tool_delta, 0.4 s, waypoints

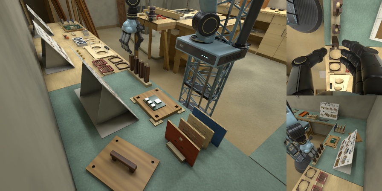R -63 374 980, -2 100 -2, -84 -2 -55, 40, tips 0 -33 176, 30 30 178, 0 30 178, -30 30 178. Base. Camera 554, 2 62 79, 100 -2 0

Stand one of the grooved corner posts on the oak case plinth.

R500505538497500499490t500507499i500495499m500495499r500495499 B500500500
